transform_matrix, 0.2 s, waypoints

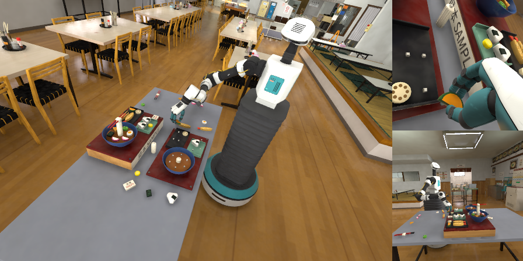R 422 -452 849, -4 2 -100, 92 -38 -4, 17, tips 15 30 124, 24 63 125, 6 62 126, -10 42 56, -22 42 51. Base. Camera 1259 35 1602, -71 -29 -64, -50 85 17
matrix: 0.385 0.922 -0.036 0.422 0.923 -0.385 0.019 -0.452 0.003 -0.041 -0.999 0.849; gripper: 0.017; thumb: 0.015 0.030 0.124; index: 0.024 0.063 0.125; middle: 0.006 0.062 0.126; ring: -0.010 0.042 0.056; little: -0.022 0.042 0.051
base: 0.000 0.000 0.000

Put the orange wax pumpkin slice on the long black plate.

matrix: -0.006 0.999 -0.035 0.442 1.000 0.007 0.010 -0.428 0.010 -0.035 -0.999 0.839; gripper: 0.003; thumb: 0.017 0.047 0.119; index: 0.022 0.054 0.123; middle: 0.006 0.053 0.121; ring: -0.010 0.043 0.056; little: -0.021 0.041 0.052
